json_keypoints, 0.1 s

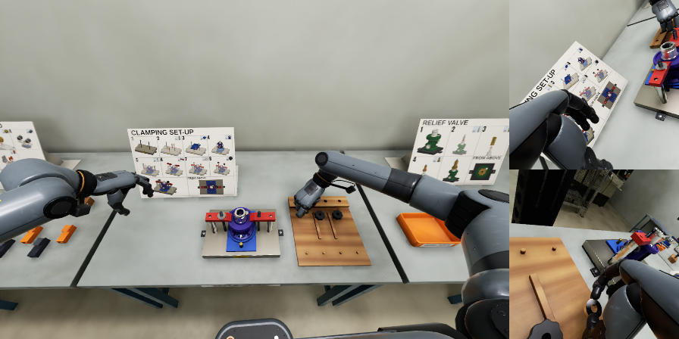R 497 -224 40, 0 -1 -100, -46 89 0, 11, tips 17 27 108, 25 64 109, 6 44 67, -13 42 60. L 459 321 223, 0 0 -100, -85 53 0, 57, tips 17 -10 124, 27 -84 125, 6 -84 125, -13 -40 67. Base. Head -4 47. Camera 130 -5 688, 68 -4 -73, -6 -100 0
{"right": {"points": [497.6, -222.8, 160.2, 504.2, -237.2, 40.3, 490.3, -210.0, 40.1], "thumb": [17.3, 27.0, 107.6], "index": [25.5, 63.7, 109.2], "middle": [5.6, 44.4, 66.8], "ring": [-13.4, 41.9, 59.8]}, "left": {"points": [459.2, 320.7, 342.6, 426.0, 340.9, 222.6, 491.8, 300.3, 222.5], "thumb": [16.6, -9.9, 123.8], "index": [26.9, -83.7, 124.8], "middle": [5.6, -83.7, 124.8], "ring": [-13.1, -39.9, 66.7]}, "base": [0.0, 0.0, 0.000], "head": [-0.064, 0.819]}

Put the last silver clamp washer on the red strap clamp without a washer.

{"right": {"points": [497.8, -221.7, 165.1, 503.4, -234.7, 45.1, 491.5, -210.4, 45.0], "thumb": [18.1, 29.2, 106.1], "index": [25.4, 60.3, 107.9], "middle": [5.6, 44.6, 66.4], "ring": [-13.4, 41.9, 59.9]}, "left": {"points": [458.9, 320.7, 342.7, 425.8, 340.9, 222.8, 491.4, 300.3, 222.6], "thumb": [16.7, -9.4, 123.8], "index": [26.8, -83.9, 124.8], "middle": [5.6, -84.2, 124.8], "ring": [-13.1, -39.9, 66.8]}, "head": [-0.065, 0.819]}
